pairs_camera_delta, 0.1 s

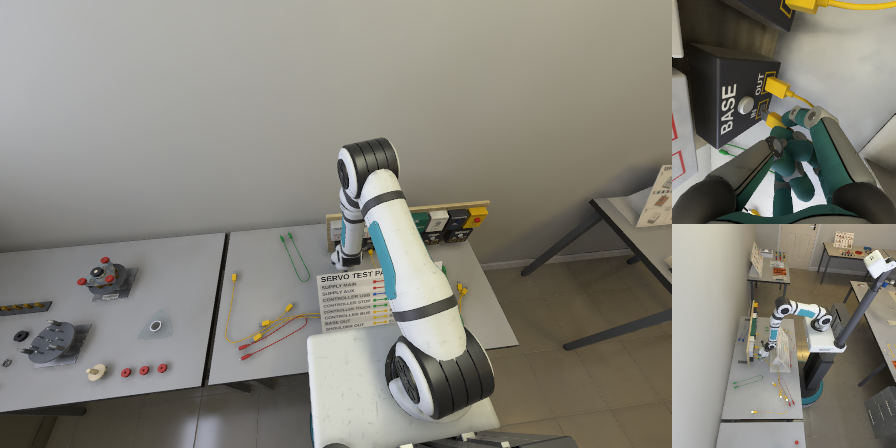R 28 144 1100, -7 18 98, -51 84 -19, 21, tips 0 32 87, 11 -7 144, -2 -9 125, -11 9 145, 17 5 104. Base. Camera 1848, 0 -60 -80

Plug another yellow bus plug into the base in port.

position x=+0 y=+2 z=+2 rotation rx=+1.0 ry=-0.3 rz=+0.3 grip=-2 thumb thumb_x=+0 thumb_y=-3 thumb_z=+12 index index_x=-16 index_y=+10 index_z=-12 middle middle_x=-11 middle_y=-8 middle_z=-18 ring ring_x=+14 ring_y=-12 ring_z=-11 little little_x=+2 little_y=+1 little_z=-10 | base forward=+0 left=+0 turn_left=+0.0
